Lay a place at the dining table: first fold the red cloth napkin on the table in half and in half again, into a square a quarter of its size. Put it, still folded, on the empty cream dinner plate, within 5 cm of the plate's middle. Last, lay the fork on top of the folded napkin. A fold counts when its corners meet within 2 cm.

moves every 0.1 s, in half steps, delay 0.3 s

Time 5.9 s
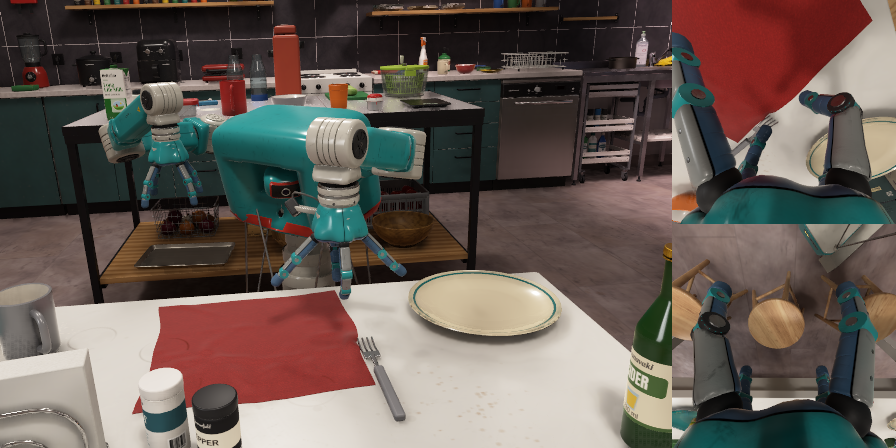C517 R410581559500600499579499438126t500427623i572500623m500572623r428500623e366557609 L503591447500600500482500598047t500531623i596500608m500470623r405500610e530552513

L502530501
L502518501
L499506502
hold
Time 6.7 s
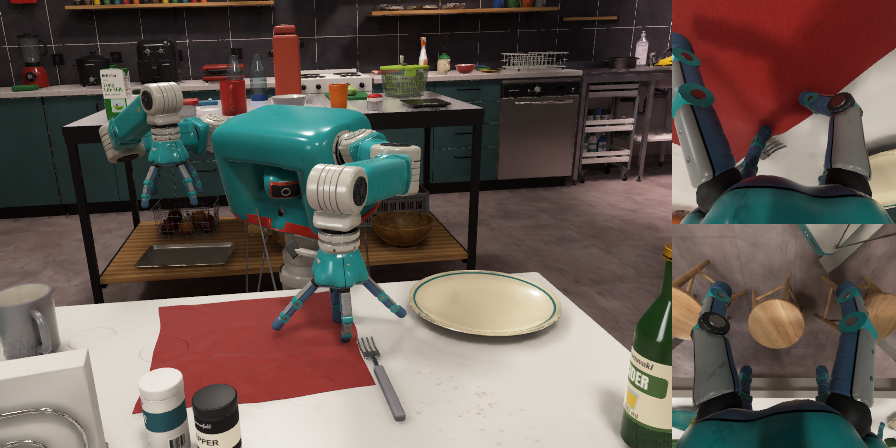C517 R410581560500600499579499438126t500427623i572500623m500572623r428500623e366557609 L502605444500600499481501598047t500530623i596500608m500470623r405500610e529558512

hold
hold
Lm500499501
hold
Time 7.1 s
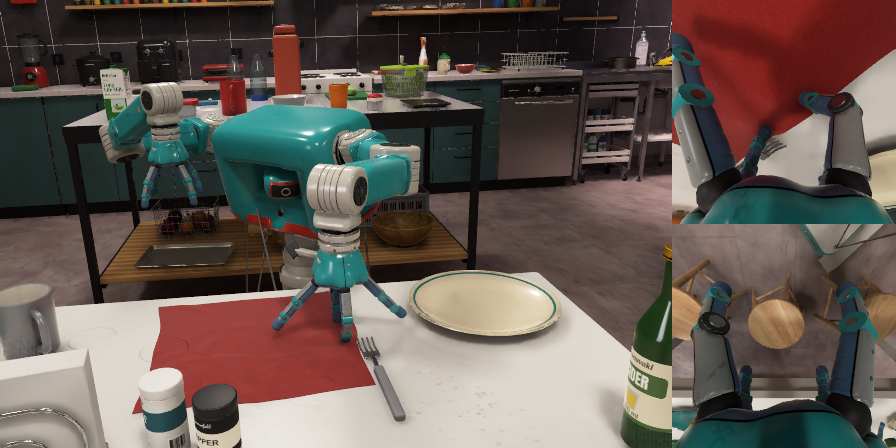C517 R410581560500600499579499438126t500427623i572500623m500572623r428500623e366557609 L502605444500600499481501598047t500530623i596500608m500470623r405500610e529558512

hold
Lt500495500m500504501
hold
Lt500495500m500505500
Lt500495500m500505500
L501504503t500495500m500505500
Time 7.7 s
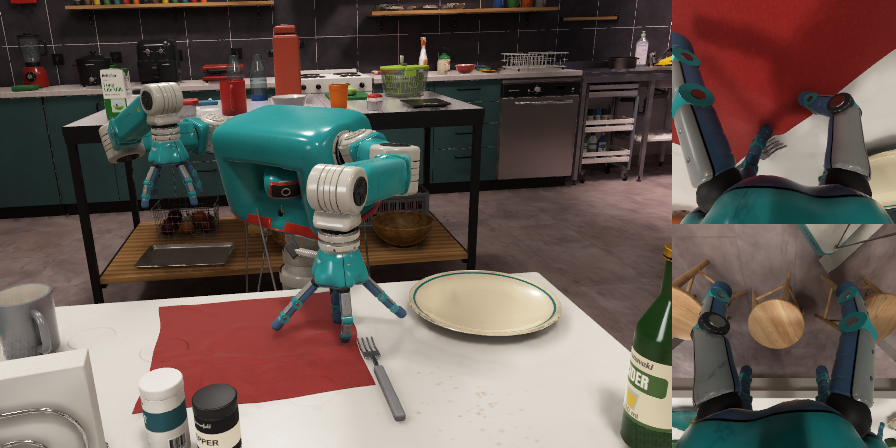C517 R410581560500600499579499438126t500427623i572500623m500572623r428500623e366558609 L502605444500600499481501598043t500528623i596500608m500472623r405500610e529558512

Lt500496500m500504500
Lt500496500m500504500
L502506501t500496501m500504501
Lt500496501
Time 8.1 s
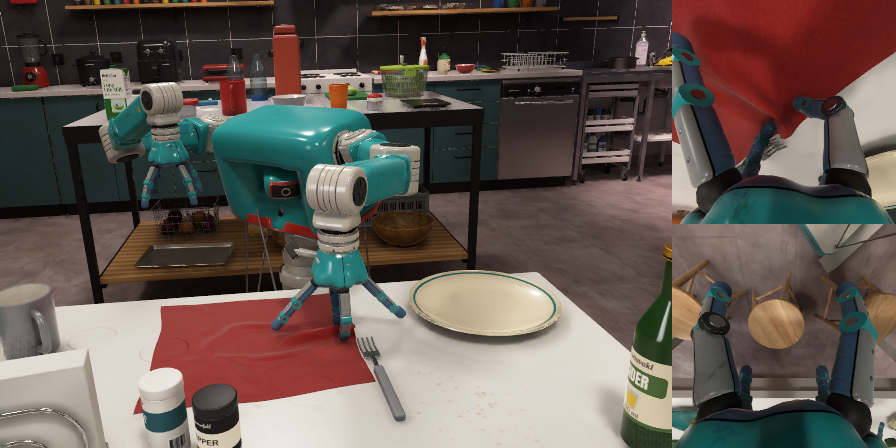C517 R410581560500600499579499438126t500427623i572500623m500572623r428500623e366558609 L502605444500600499481501598030t500522623i596500608m500478623r405500610e529558512

Lt500496501m500504501
Lt500496500m500504500
L502504501t500496500m500504500
Lt500496500m500504500
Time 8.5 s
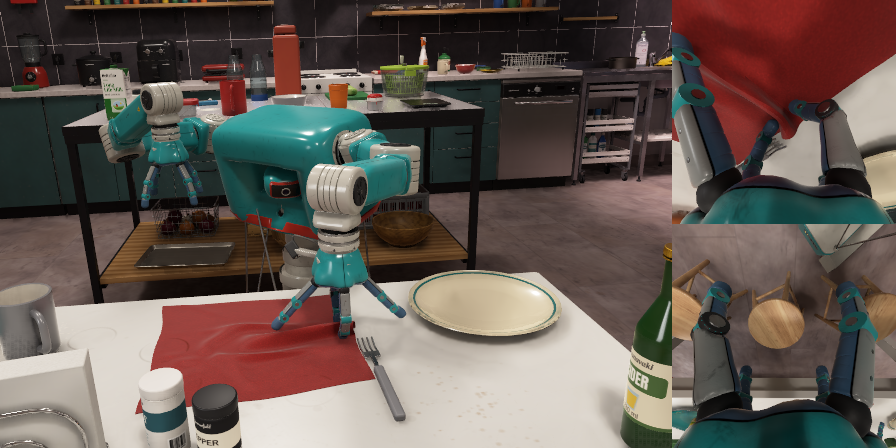C517 R410581560500600499579499438126t500427623i572500623m500572623r428500623e366557609 L502605444500600499481501598020t500516623i596500608m500483623r405500610e529559512

L502504501t500497501m500503501
Lt500497501m500503501
L502506501t500497501m500503501
Lt500496501m500504501
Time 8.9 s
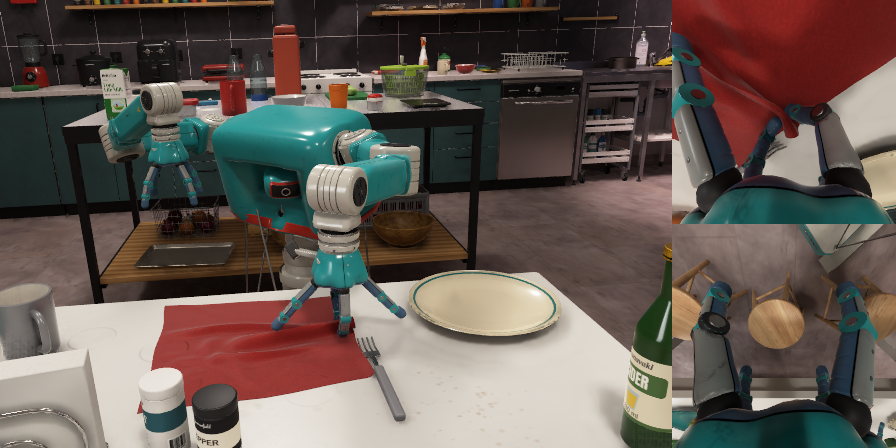C517 R410581560500600499579499438126t500427623i572500623m500572623r428500623e366558609 L502605444500600499481501598007t500509622i596500608m500489622r405500610e529559512

Lt500496501m500504501
L502506501t500499500m500504500
L502506501t500491495i499500501m500513493r499500499
Lt500478484i496500504m500530476r501500501
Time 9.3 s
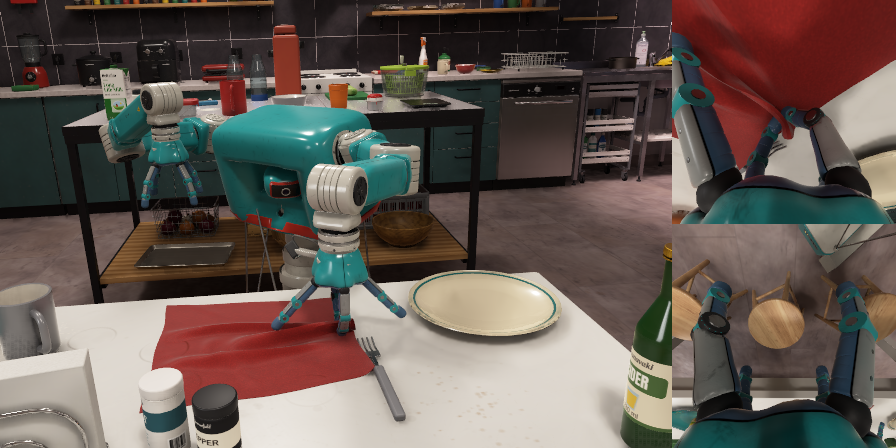C517 R410581560500600499579499438126t500427623i572500623m500572623r428500623e366557609 L502605444500600499481501598000t500505623i596500608m500492623r405500610e529559512

Lt500468472i495500504m500540458r504500503
Lt500467469i495500504m500541454r506500505
L501504503i495500504r506500504
Lt500468470i495500504m500540456r505500504
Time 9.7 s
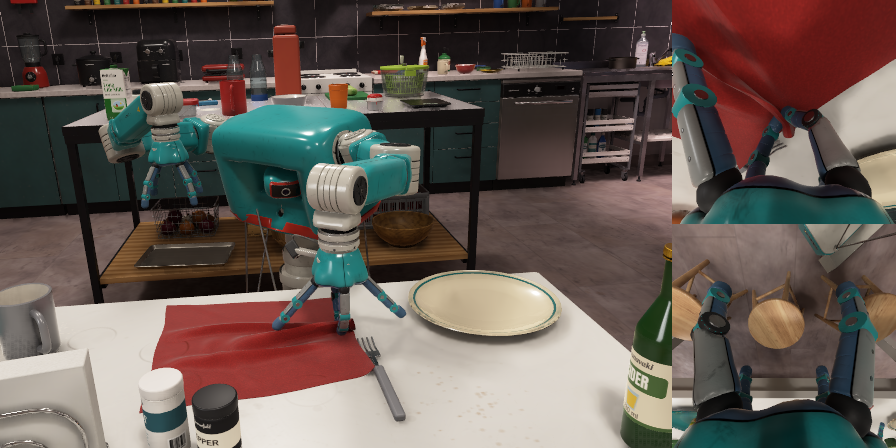C517 R410581560500600499579499438126t500427623i572500623m500572623r428500623e366558609 L502605444500600499481501598000t500505624i593500611m500493623r407500611e529558512

Li494500504r506500504
Li494500504r506500504
Lr503500502
Li495500503r503500502
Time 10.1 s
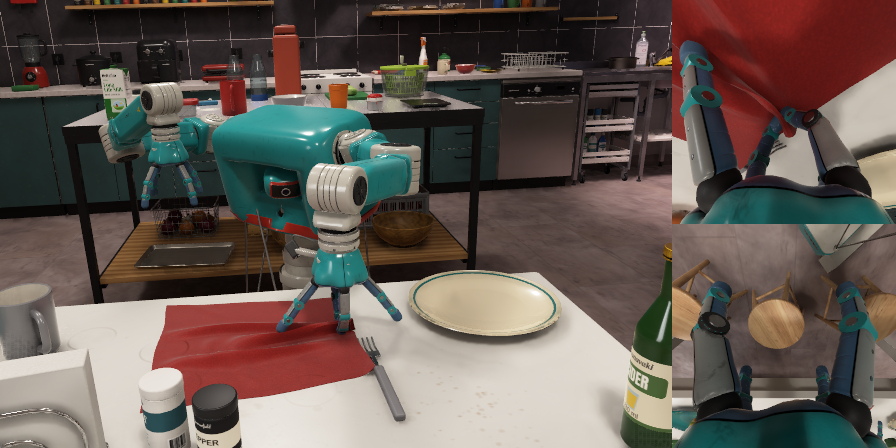C517 R410581560500600499579499438126t500427623i572500623m500572623r428500623e366558609 L502605444500600499481501598000t500504623i588500615m500494622r412500616e529558512

hold
hold
L500496500500500500500i498500501r500500499
L499482504i498500501r499500499
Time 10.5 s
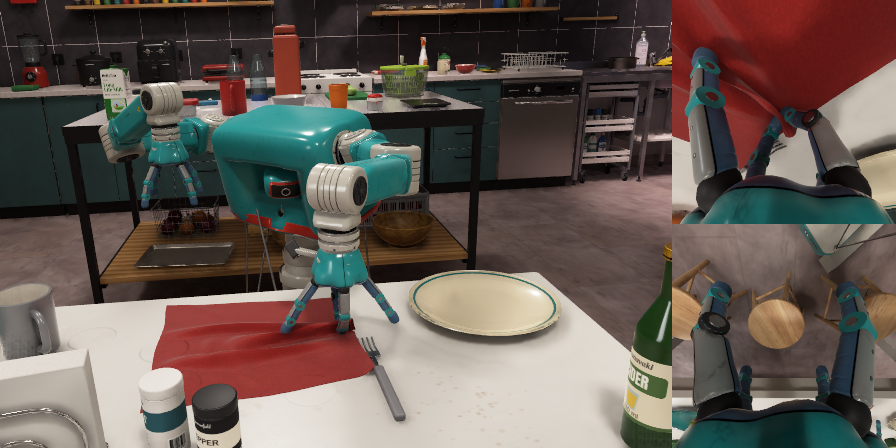C517 R410581560500600499579499438126t500427623i572500623m500572623r428500623e366557609 L502605444500600499481501598000t500504623i582500619m500494622r417500619e529558512

L495464507498498499500r501500500
L492442510494496500500i498500501r504500502
L490430511492494499500
L486422516492492497500r504500502
L479422524492490497500i499500500r503500501
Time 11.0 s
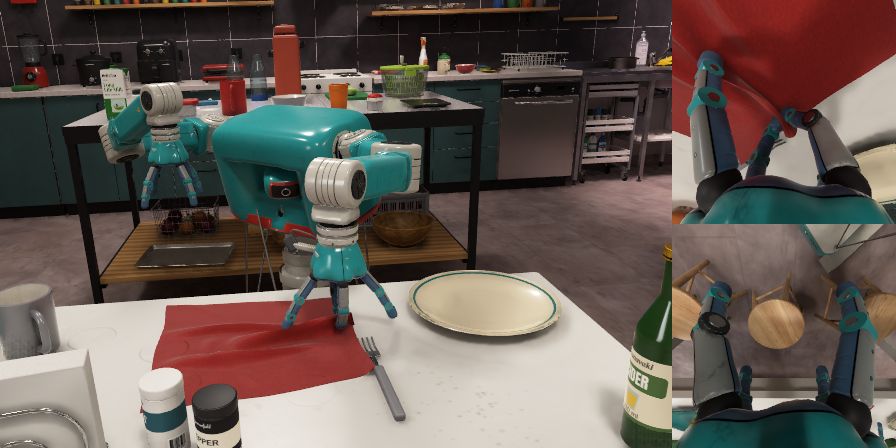C517 R410581560500600499579500438126t500427623i572500623m500572623r428500623e366557609 L501600445500600498480502598000t500505623i579500620m500494622r419500619e530555512

L472426533491484497500
L467434541491480497500i499500500r502500501
L463452551494476498500i498500501
L463470557496470499500
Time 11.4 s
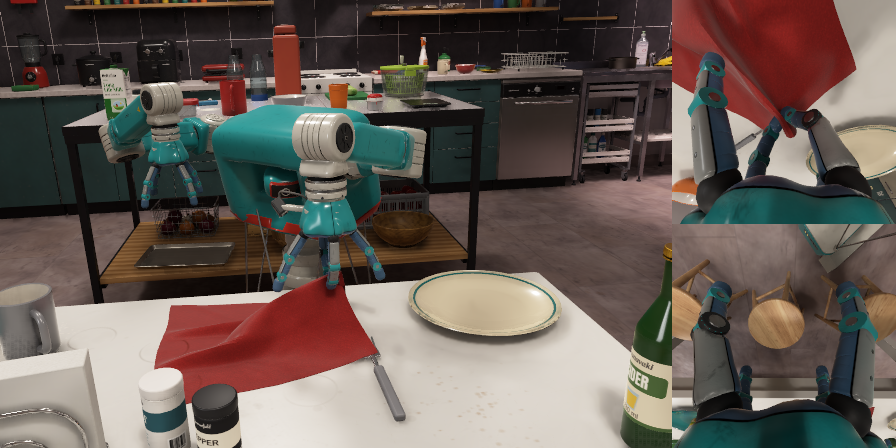C517 R410581559500600499579500438126t500427623i572500623m500572623r428500623e366557609 L498585448502600492475508596000t500504623i578500621m500494622r423500621e531550513

L464486561498468499500
L464496566500466500500e513488506
L464506568502464501500e509488505
L462512565500464500500e503490503
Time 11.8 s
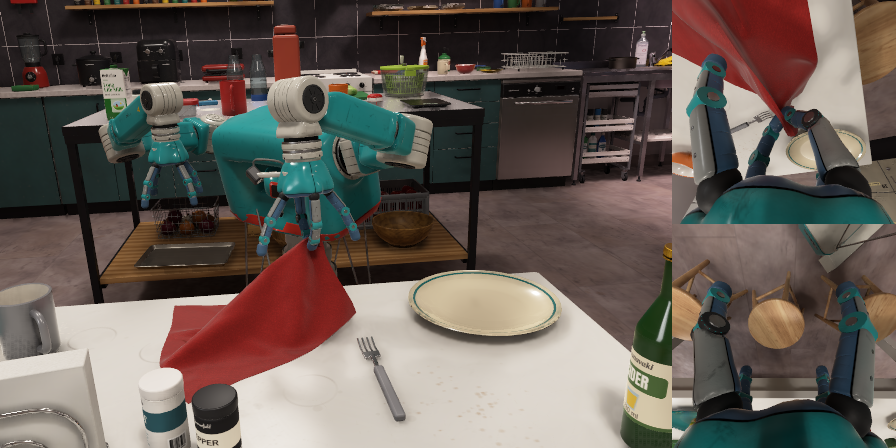C517 R410581559500600499579500438126t500427623i572500623m500572623r428500623e366557609 L490575458505599487457514589000t500505623i576500622m500494622r425500622e534546515

L463524563499468497500e501494503
L465536564498470495500e496502499
L466546560496472494500e491510495
L466550554496474494500e484514492
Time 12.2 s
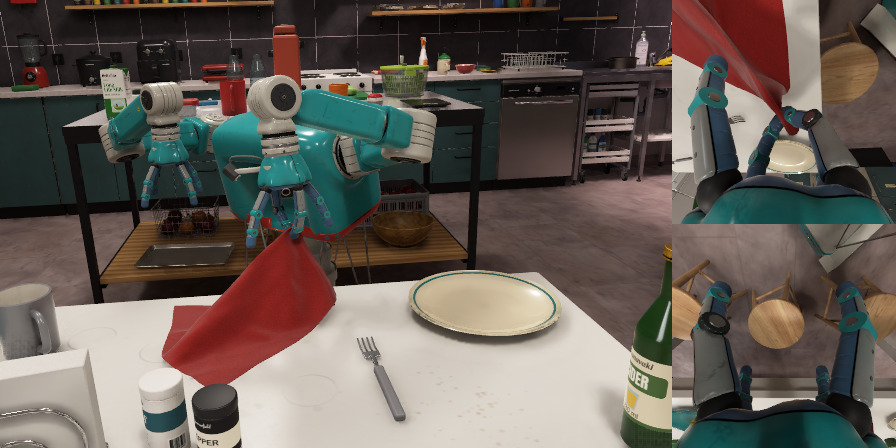C517 R410581560500600499579499438126t500427623i572500623m500572623r428500623e366557609 L482576473509599489436514575000t500505624i576500622m500494622r425500622e536544516

L464552549494476494500e475512491
L464552543493478491500
L467542535494480492500
L469536527494484492500e460508492
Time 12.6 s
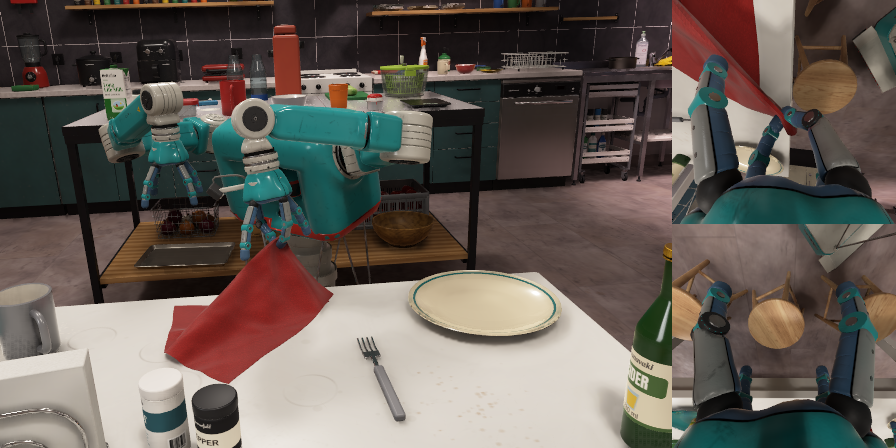C517 R410581560500600499579500438126t500427623i572500623m500572623r428500623e366557609 L474587486515598489422519559000t500505624i576500622m500494622r425500622e534545515

L476528521494488492500e461494497
L481518517496490494500
L490508509
hold
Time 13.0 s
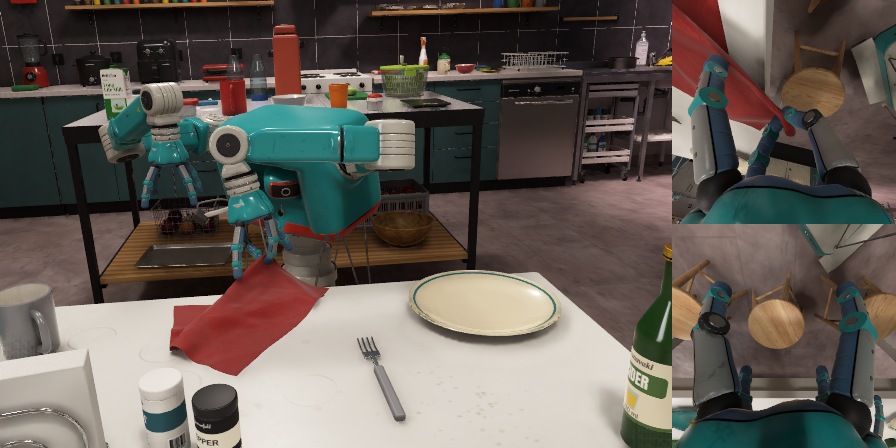C517 R410581559500600499579500438126t500427623i572500623m500572623r428500623e366557609 L466598495525596487415528545000t500505624i576500622m500494622r425500622e524547513

L502498501
L502498501500500500500
hold
hold
L501494503
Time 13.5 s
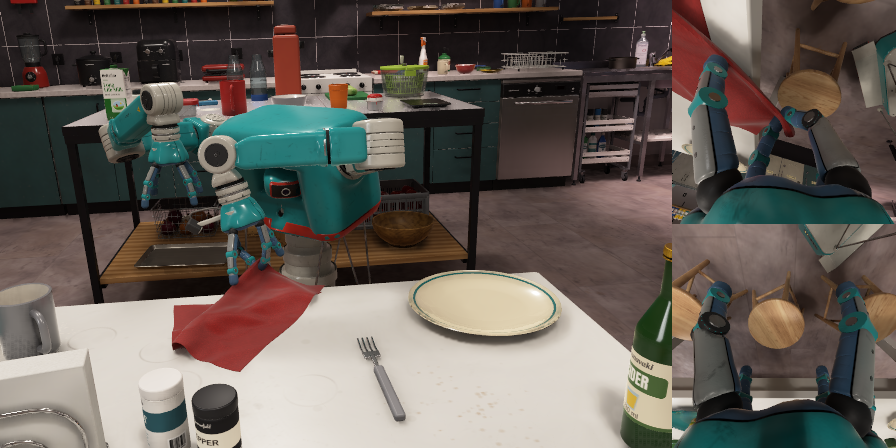C517 R410581560500600499579499438126t500427623i572500623m500572623r428500623e366557609 L464600496527595486414530542000t500505624i576500622m500494623r425500622e522547513

hold
hold
hold
L502496501
hold
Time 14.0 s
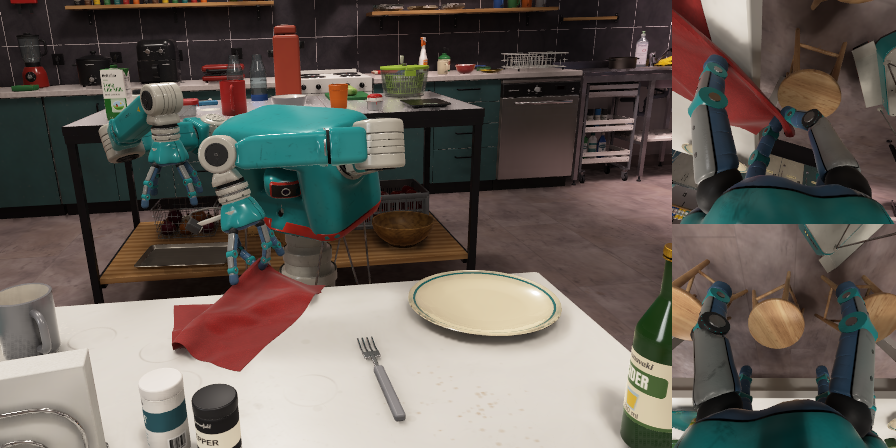C517 R410581560500600499579499438126t500427623i572500623m500572623r428500623e366557609 L464600497527595486414530542000t500505624i576500622m500494623r425500622e522547513

hold
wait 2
Lt500470473i501500499m500537461r498500499
Lt500488488i509500495m500519482r491500495
Lt500513498i512500494m500489498r485500491
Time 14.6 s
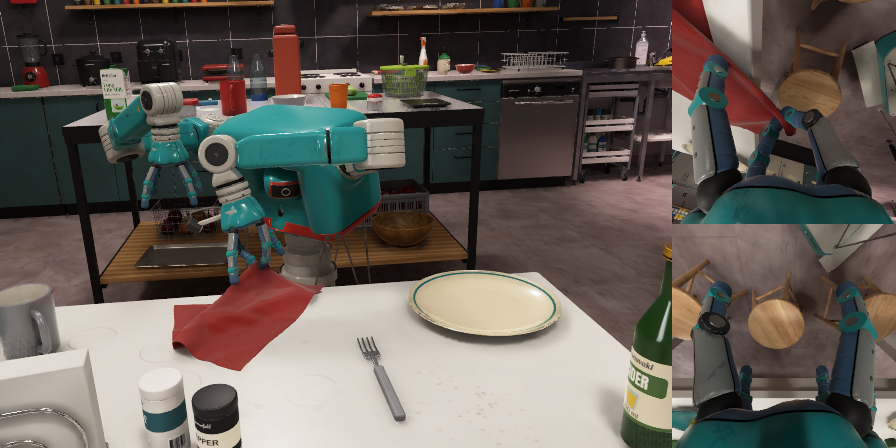C517 R410581559500600499579499438126t500427623i572500623m500572623r428500623e366557609 L464600496527595486414530542000t500505624i576500622m500494622r425500622e522547513

Lt500522500i515500490m500474501
Lt500529502i512500492m500470503r489500492
Lt500518502i508500493m500480503r492500494
Lt500507500i507500494m500492501r494500495
Lr496500497
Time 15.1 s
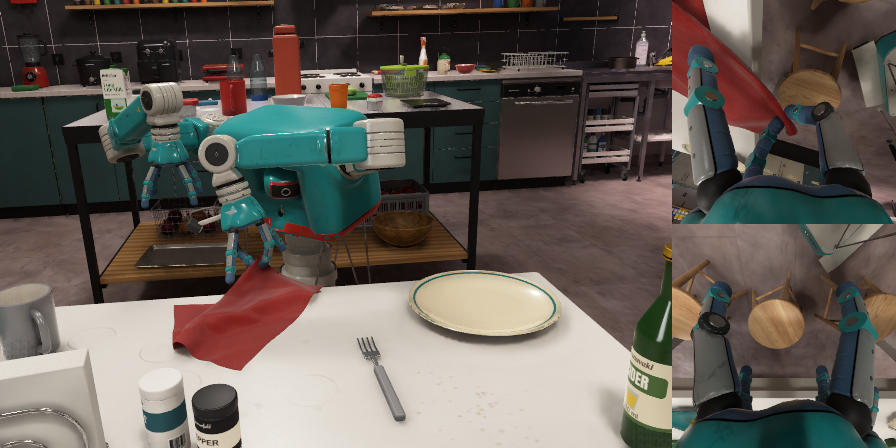C517 R410581559500600499579499438126t500427623i572500623m500572623r428500623e366557609 L464600496527595486414530542014t500515622i588500615m500487620r413500615e522547513

Li503500497
hold
Li501500499
Li503500497
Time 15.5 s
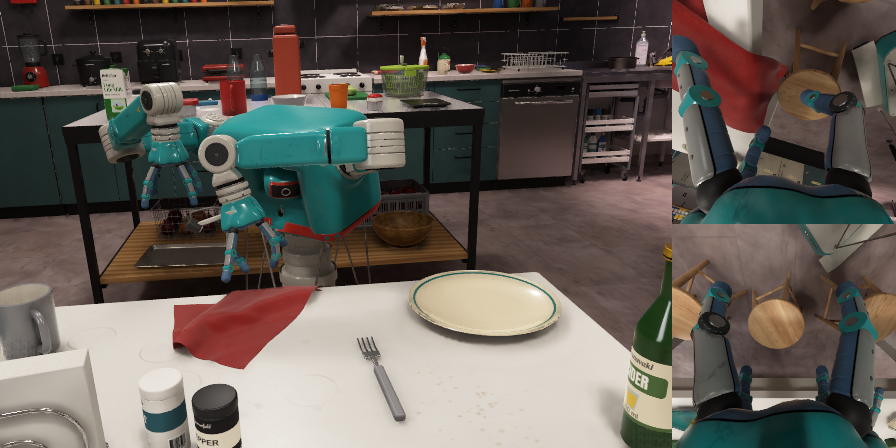C517 R410581559500600499579499438126t500427623i572500623m500572623r428500623e366557609 L464600496527595486414530542051t500532623i595500610m500468623r405500609e522547513

L499488502i503500497
L499470502i503500497
L500452500500498500500e497470508
L499442491499494502500e494454513
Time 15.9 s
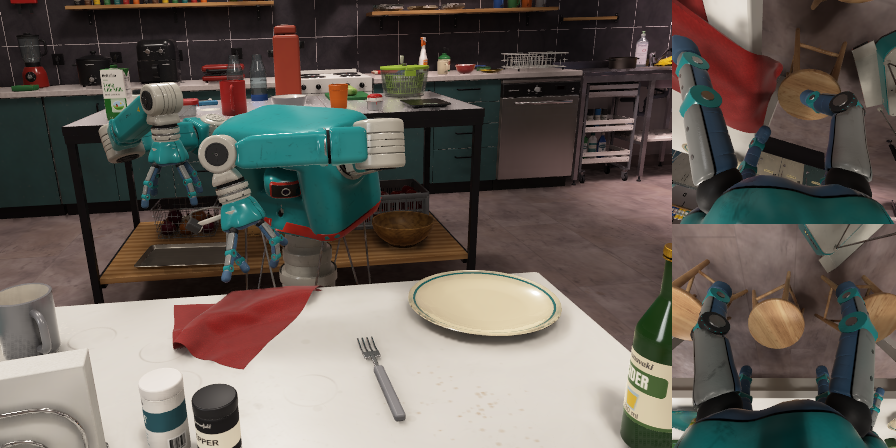C517 R410581559500600499579499438126t500427623i572500623m500572623r428500623e366557609 L464600496527595486414530542050t500532623i594500611m500468623r404500608e522547513

L497446484499488504500e495458513
L496466480500476506500e491476507
L496480475499468508500
L497486471497466509500
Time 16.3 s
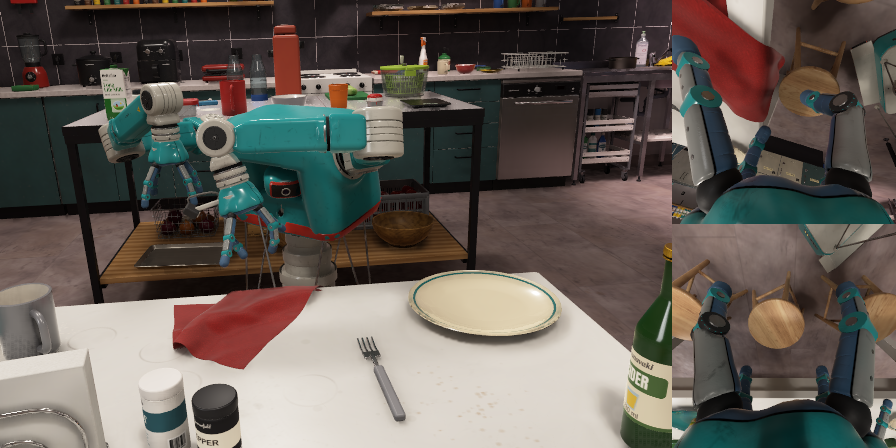C517 R410581560500600499579499438126t500427623i572500623m500572623r428500623e366557609 L464591496527595487413530540050t500532623i594500611m500468623r404500608e521541514

L496490469497464509500
L497492467499464510500
L497490467499466510500
L497490467497466509500
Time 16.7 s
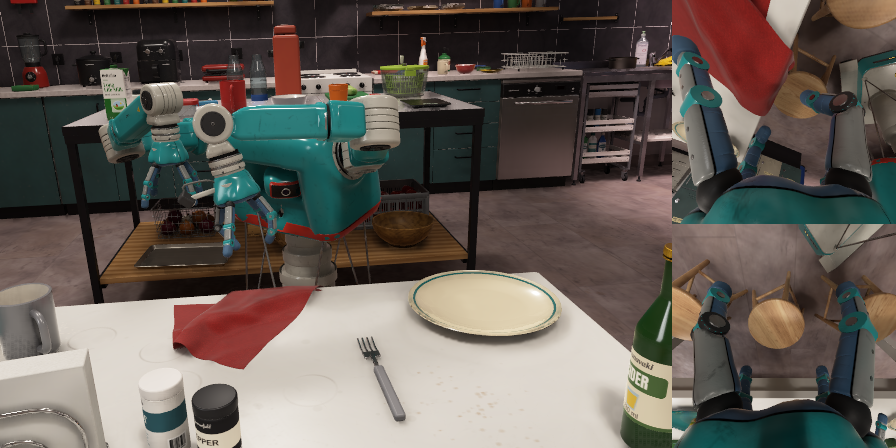C517 R410581559500600499579499438126t500427623i572500623m500572623r428500623e366557609 L463586489523597492404524516050t500532623i594500611m500468623r404500608e519538515

L495490466497466508500
L495490466499466508500
L496492469499464510500
L496490469497464509500
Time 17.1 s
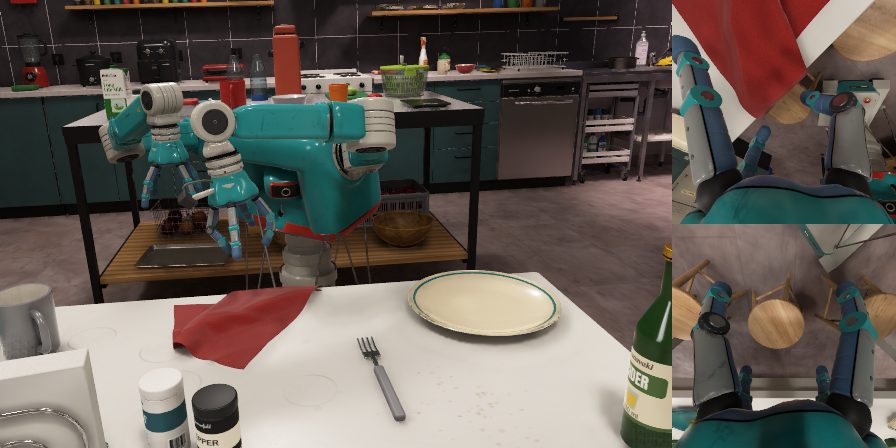C517 R410581560500600499579499438126t500427623i572500623m500572623r428500623e366557609 L462585482518598496402518493050t500532623i594500611m500468623r404500608e517538515

L497490467497466509500
L497490467499466510500
L497490467499466510500
L496490469497466509500
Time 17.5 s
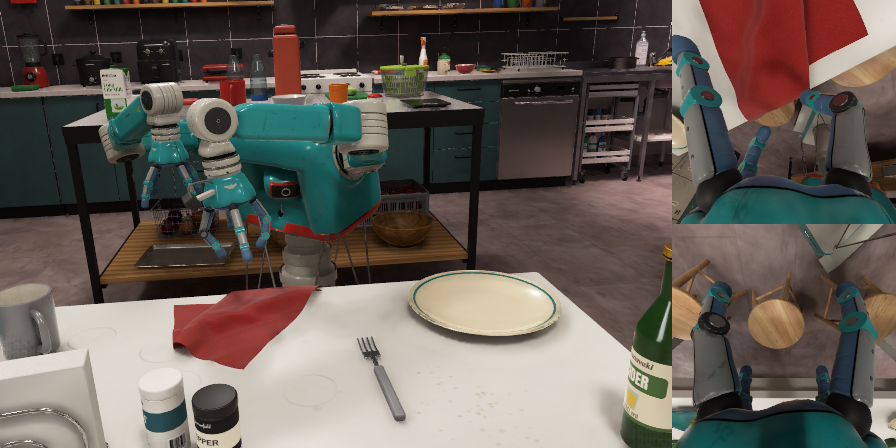C517 R410581559500600499579500438126t500427623i572500623m500572623r428500623e366557609 L460583475512599499407511466050t500532623i594500611m500468623r404500608e514539515

L496490469497464508500
L497490467499464508500
L496492475497472508500
L498496489
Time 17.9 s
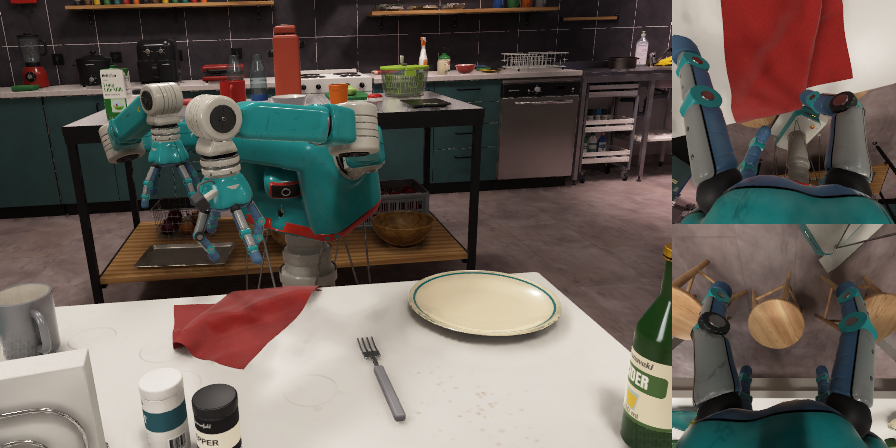C517 R410581559500600499579499438126t500427623i572500623m500572623r428500623e366557609 L459582467505600500418504442050t500532623i594500611m500468623r404500608e509540515

hold
L502496501500500500500
hold
hold
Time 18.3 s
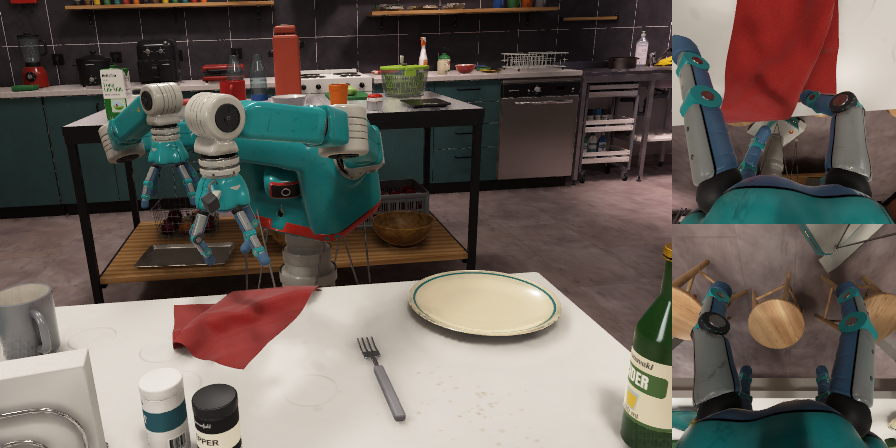C517 R410581559500600499579500438126t500427623i572500623m500572623r428500623e366557609 L458581461500600500431500427050t500532623i594500611m500468623r404500608e505541515

Lt500501501i501500499m500499501r501500501
Lt500510503i496500503m500490503r506500505
Lt500523504i488500508m500476503r514500510
Lt500533500i483500510m500466500r520500512
Lt500529497i485500507m500469497r518500510
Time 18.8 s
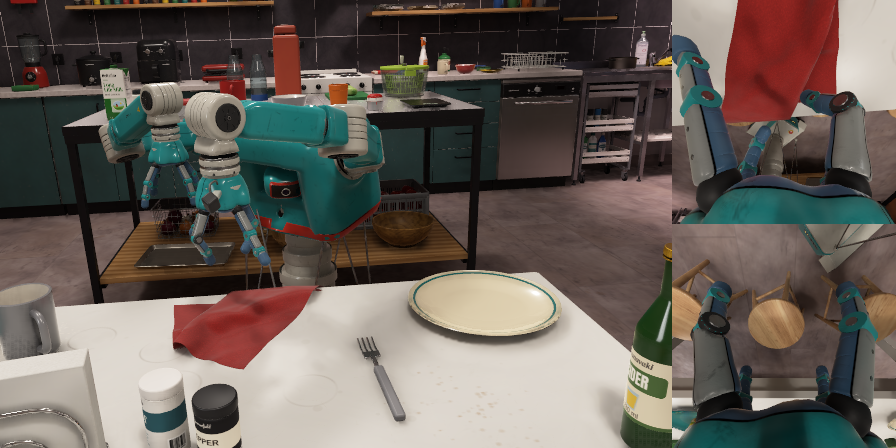C517 R410581559500600499579499438126t500427623i572500623m500572623r428500623e366557609 L458581461500600500431500427051t500532623i594500611m500468623r404500609e505541515

Lt500518496i492500503m500481496
Lt500508498
hold
hold
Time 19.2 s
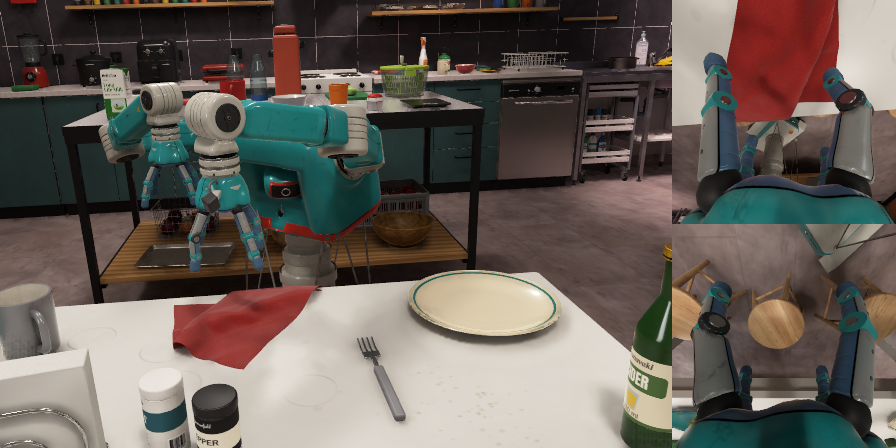C517 R410581559500600499579499438126t500427623i572500623m500572623r428500623e366558609 L458581461500600500431500427115t500564625i576500623m500436626r422500621e505541515

L503516503500510500500t500491500i493500500m500507500r508500500
L507534505500522500500t500488500i488500500m500512500r512500500
L510538501500526500500t500489500i489500500m500511500r511500500
L508536503499528502500t500492499i490500499m500510499r511500499
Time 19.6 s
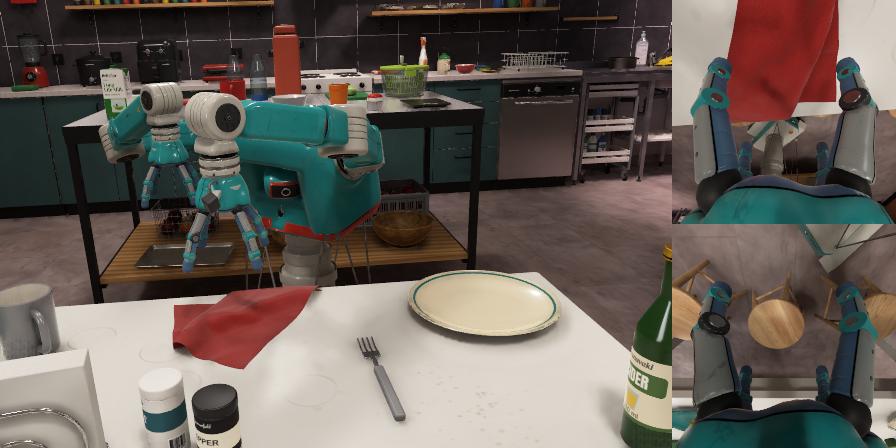C517 R410581560500600499579499438126t500427623i572500623m500572623r428500623e366557609 L458581461500600500431500428126t500572623i572500623m500428623r427500623e506541515

L507538505499528502500t500494500i490500500m500511500r511500500
L508540503500524500500t500495500i489500500m500511500r511500500
L504538501500514500500t500495500i489500500m500512500r512500500
L502536501500506500500t500494500i489500500m500510500r511500500
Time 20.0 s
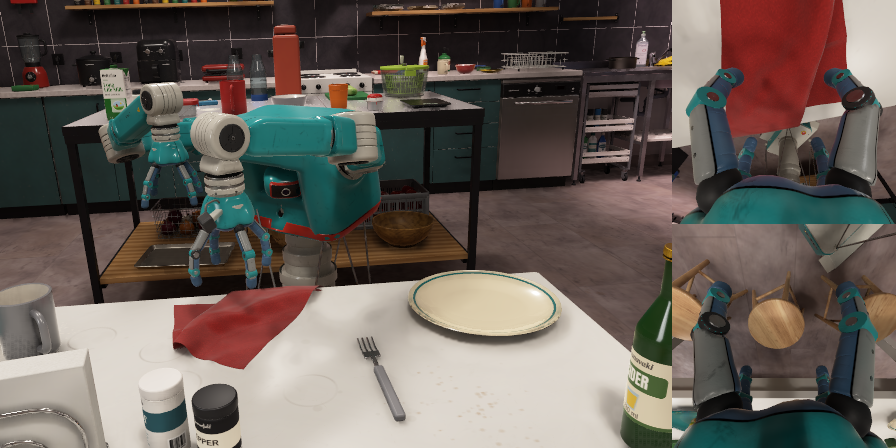C517 R410581560500600499579499438126t500427623i572500623m500572623r428500623e366558609 L459589462500600500419500442104t500559623i559500624m500441623r441500623e510544514

L502534501t500492500i496500500m500505500r505500500
L502528501t500492500i496500500m500504500r504500500
L501514503t500499500i499500500m500501500r501500500
L501502503t500489499i477500495m500523495r523500495
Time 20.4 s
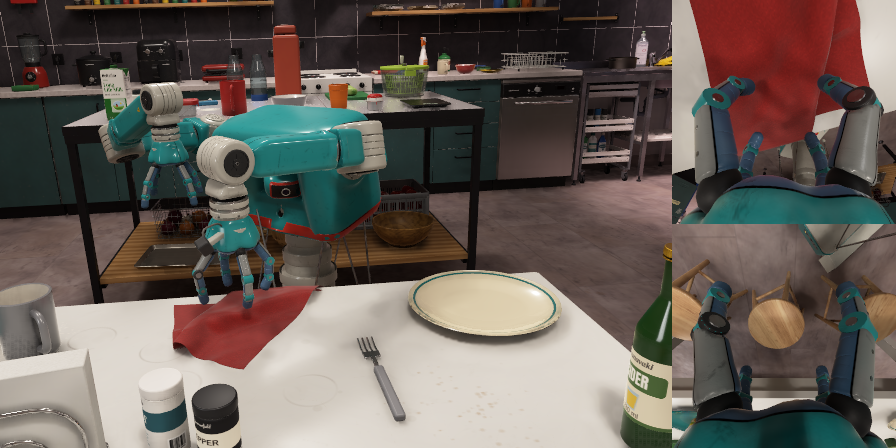C517 R410581559500600499579499438126t500427623i572500623m500572623r428500623e366558609 L460598462500600500412500452084t500552623i546500623m500454623r455500623e513548512

Lt500473493i458500483m500542483r542500483
Lt500466488i453500475m500546475r546500475
Lt500476491i471500486m500529486r529500486
Lt500513505i527500512m500473512r473500512
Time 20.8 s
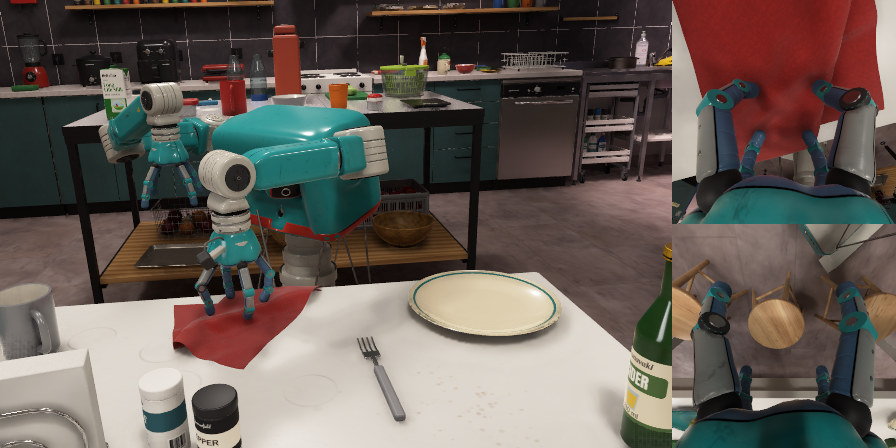C517 R410581560500600499579499438126t500427623i572500623m500572623r428500623e366557609 L461603462500600500412500452070t500545623i539500623m500462623r462500623e514550512

Lt500528510i536500513m500466513r464500513
Lt500525507m500468509
hold
hold
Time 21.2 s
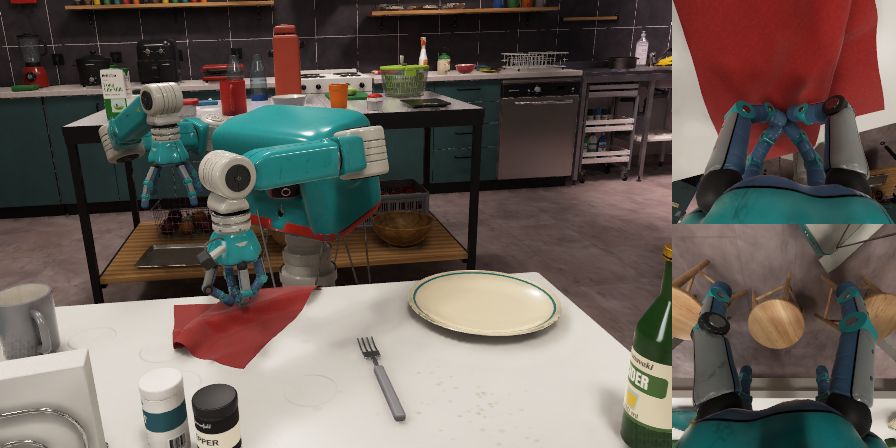C517 R410581559500600499579499438126t500427623i572500623m500572623r428500623e366557609 L461603462500600500412500452013t500517616i508500614m500491614r492500614e514550512

hold
hold
Lm500499500
hold
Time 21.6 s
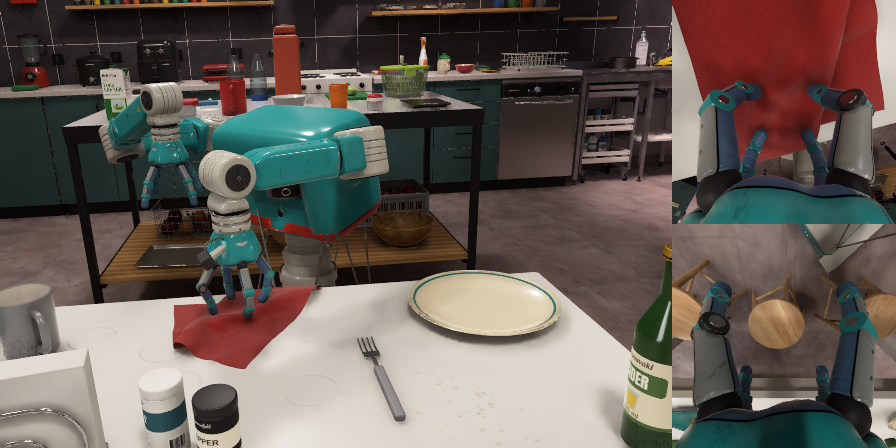C517 R410581559500600499579499438126t500427623i572500623m500572623r428500623e366558609 L461603462500600500412500452068t500542623i541500623m500460623r459500623e514550512

L500500500
L502496501
hold
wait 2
L499498502
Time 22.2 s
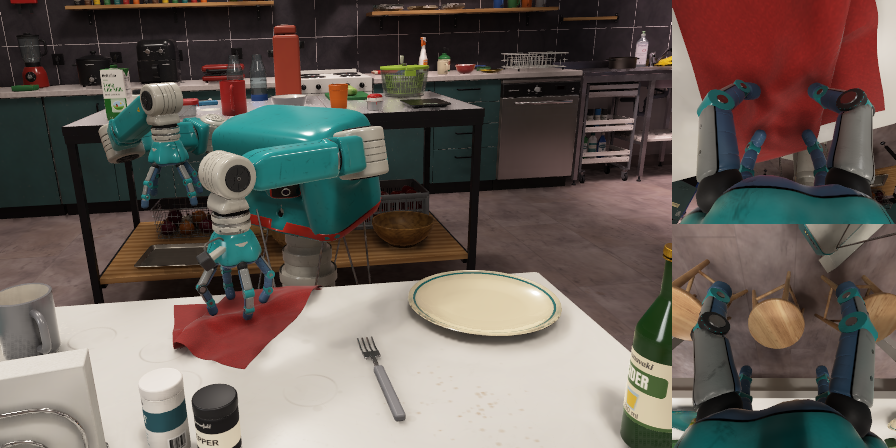C517 R410581559500600499579499438126t500427623i572500623m500572623r428500623e366558609 L461603462500600500412500452069t500542623i541500623m500459623r459500623e513550512

hold
L501502503
L502506501
L502506501
L499506502
hold
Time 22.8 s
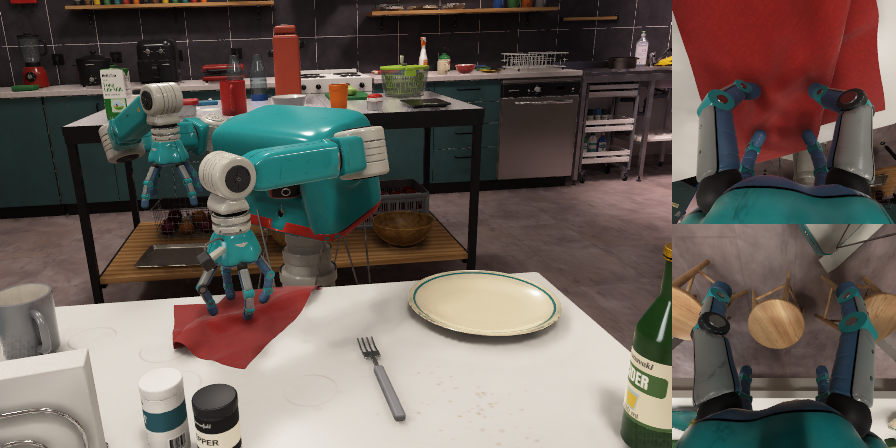C517 R410581560500600499579499438126t500427623i572500623m500572623r428500623e366557609 L461603462500600500412500452069t500542623i541500623m500459623r459500623e514550512

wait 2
Lr499500500
L502500501
L502504501
L502506501
L502508501
hold
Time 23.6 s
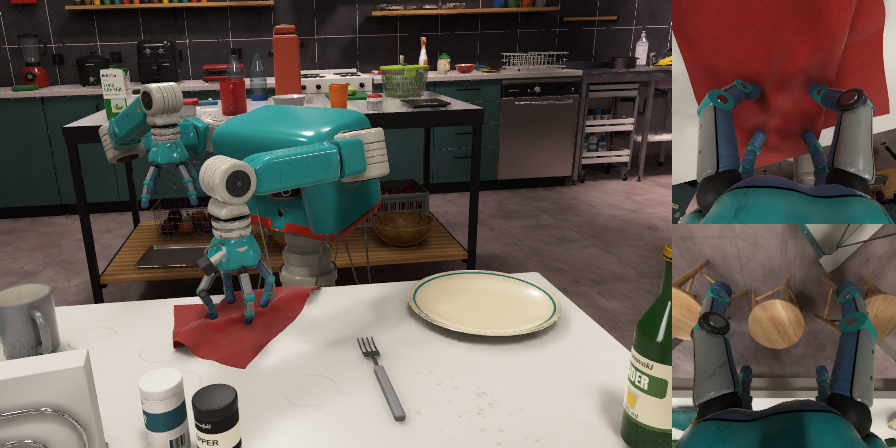C517 R410581560500600499579499438126t500427623i572500623m500572623r428500623e366557609 L461605462500600500412500452069t500542623i541500623m500459623r459500623e514551512

hold
Lm500499501
L503508497i501500500
L512508485500506500500
L521508471500510500500
L531508460498514499500
L534508452498518499500
L532508452500520500500
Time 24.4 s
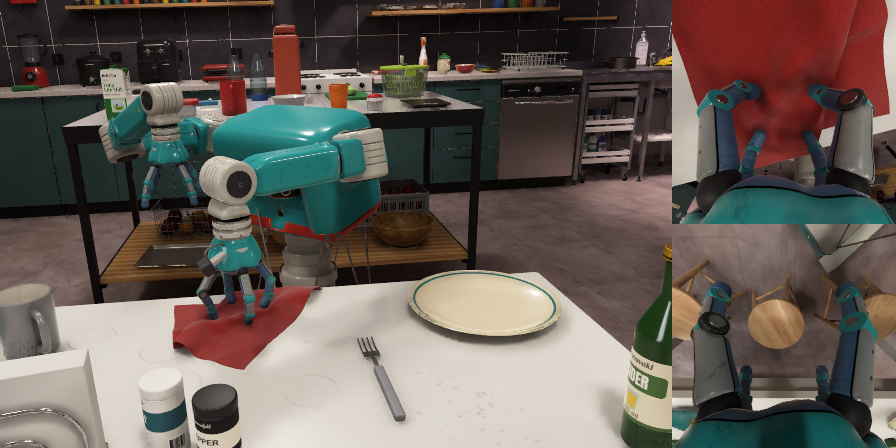C517 R410581560500600499579499438126t500427623i572500623m500572623r428500623e366558609 L461605461500600500411500454070t500542623i541500623m500459623r458500623e513552512

L523508457500524500500m500498501
L511508474498530499500
L501508490498534499500
L498508495497536501500r500500501
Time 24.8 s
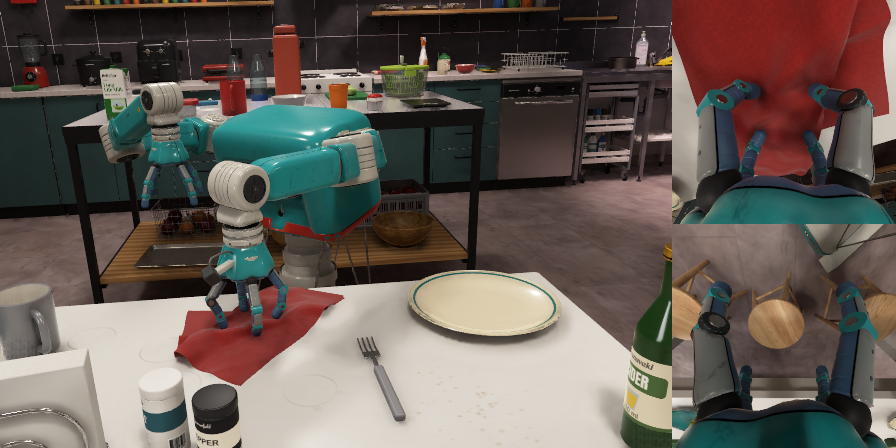C517 R410581560500600499579499438126t500427623i572500623m500572623r428500623e366558609 L467605452500600501406500465069t500542623i541500623m500459623r458500623e507554512

L492508497499538502500
L492508499500538500500
L489506500500536500500
L489506500499536502500
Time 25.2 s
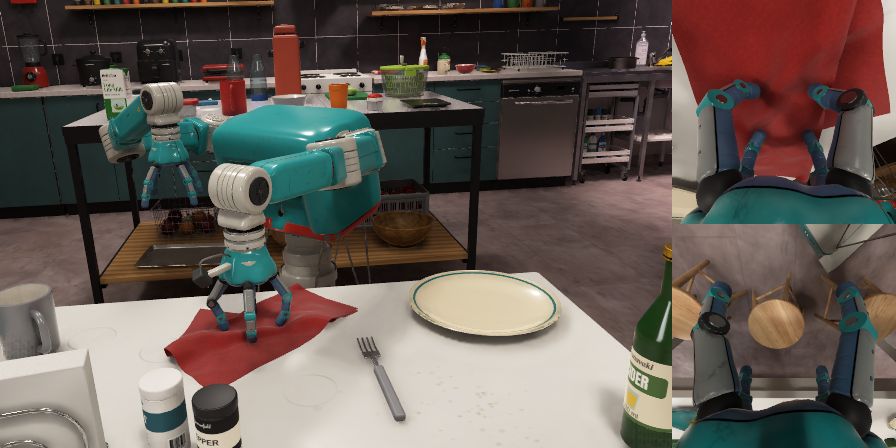C517 R410581560500600499579499438126t500427623i572500623m500572623r428500623e366558609 L468605449500600500400500492070t500542623i542500623m500458623r458500623e500555513

L487506500499538502500
L487508500499538502500
L487508500499536502500r498500500
L491508501499536502500m500501500r497500500
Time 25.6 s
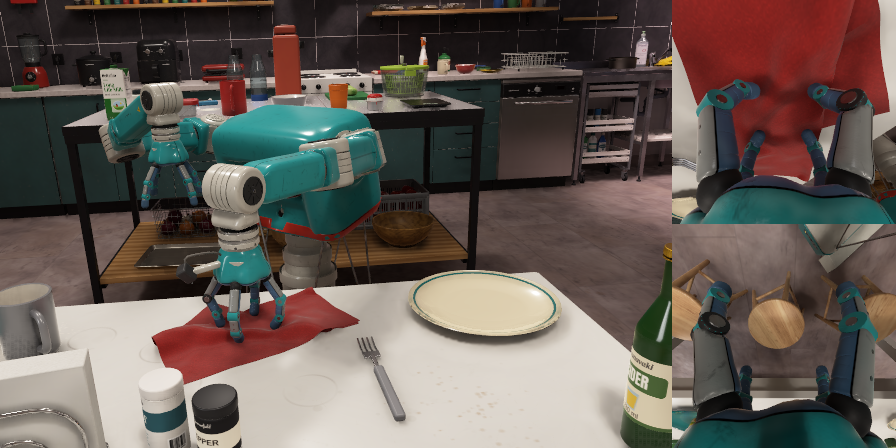C517 R410581560500600499579499438126t500427623i572500623m500572623r428500623e366558609 L465605449501600500401501516071t500542623i542500623m500457623r460500623e497556514

L494506500499538502500
L496506499499536502500
L496508501499536502500
L497508501499536502500
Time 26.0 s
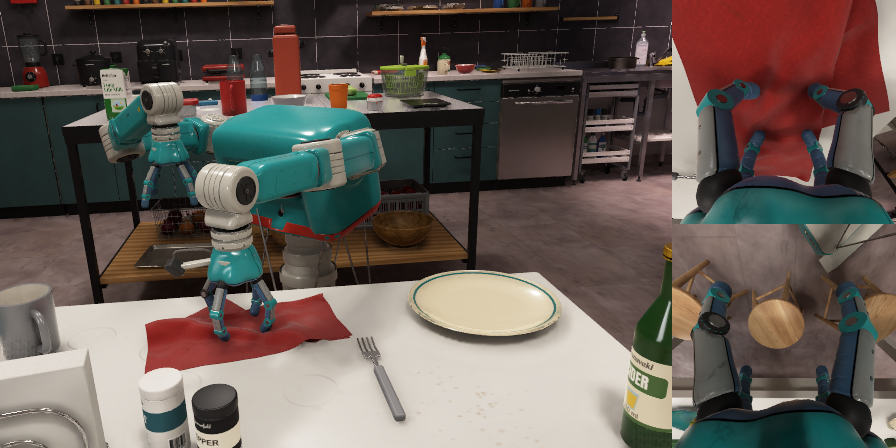C517 R410581560500600499579499438126t500427623i572500623m500572623r428500623e366558609 L463605450501600500411501545070t500542623i542500623m500458623r459500623e494556514

L498508499500538500500
L496508499500538500500
L496508501499538502500
L498508499501538503500
